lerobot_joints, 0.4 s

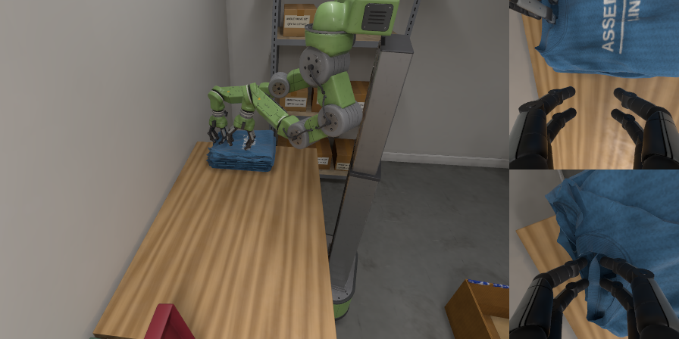R joints -11 26 31 27 150 96 -16, 620 -97 85, 6 0 -100, -100 5 -6, 17, tips 18 -17 146, 18 16 146, -18 16 146, -18 -16 146. L joints -30 -31 68 70 31 -120 82, 442 37 176, 23 5 -97, -95 -22 -24, 56, tips 18 36 147, 18 -36 147, -18 -36 146, -18 35 147. Torso joints 833. Base. Camera -25 1089 868, 28 -76 -59, -94 -35 0
{"right_j1.pos": -10.8, "right_j2.pos": 25.8, "right_j3.pos": 31.1, "right_j4.pos": 26.8, "right_j5.pos": 150.2, "right_j6.pos": 96.4, "right_j7.pos": -15.6, "right_grip.pos": 13, "right_thumb_x.pos": 18.3, "right_thumb_y.pos": -16.6, "right_thumb_z.pos": 146.1, "right_index_x.pos": 18.4, "right_index_y.pos": 16.4, "right_index_z.pos": 146.0, "right_middle_x.pos": -18.4, "right_middle_y.pos": 15.8, "right_middle_z.pos": 146.0, "right_ring_x.pos": -18.4, "right_ring_y.pos": -15.9, "right_ring_z.pos": 146.0, "left_j1.pos": -30.0, "left_j2.pos": -30.8, "left_j3.pos": 68.3, "left_j4.pos": 70.0, "left_j5.pos": 31.4, "left_j6.pos": -119.7, "left_j7.pos": 81.6, "left_grip.pos": 44, "left_thumb_x.pos": 18.4, "left_thumb_y.pos": 36.0, "left_thumb_z.pos": 146.5, "left_index_x.pos": 18.4, "left_index_y.pos": -35.7, "left_index_z.pos": 146.8, "left_middle_x.pos": -18.4, "left_middle_y.pos": -35.6, "left_middle_z.pos": 146.5, "left_ring_x.pos": -18.4, "left_ring_y.pos": 35.4, "left_ring_z.pos": 146.6, "t1.pos": 832.8, "forward.pos": 0.0, "left.pos": 0.0, "turn_left.pos": 0.0}

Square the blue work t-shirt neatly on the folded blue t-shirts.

{"right_j1.pos": -10.9, "right_j2.pos": 24.6, "right_j3.pos": 32.2, "right_j4.pos": 27.5, "right_j5.pos": 150.0, "right_j6.pos": 96.9, "right_j7.pos": -15.8, "right_grip.pos": 5, "right_thumb_x.pos": 18.3, "right_thumb_y.pos": -11.1, "right_thumb_z.pos": 146.9, "right_index_x.pos": 18.4, "right_index_y.pos": 10.6, "right_index_z.pos": 146.8, "right_middle_x.pos": -18.4, "right_middle_y.pos": 10.6, "right_middle_z.pos": 146.8, "right_ring_x.pos": -18.4, "right_ring_y.pos": -10.2, "right_ring_z.pos": 146.8, "left_j1.pos": -30.0, "left_j2.pos": -30.7, "left_j3.pos": 68.2, "left_j4.pos": 70.0, "left_j5.pos": 31.4, "left_j6.pos": -119.7, "left_j7.pos": 81.6, "left_grip.pos": 44, "left_thumb_x.pos": 18.4, "left_thumb_y.pos": 36.2, "left_thumb_z.pos": 146.5, "left_index_x.pos": 18.4, "left_index_y.pos": -36.0, "left_index_z.pos": 146.8, "left_middle_x.pos": -18.4, "left_middle_y.pos": -35.9, "left_middle_z.pos": 146.5, "left_ring_x.pos": -18.4, "left_ring_y.pos": 35.7, "left_ring_z.pos": 146.6, "t1.pos": 832.8, "forward.pos": 0.1, "left.pos": 0.1, "turn_left.pos": 0.0}
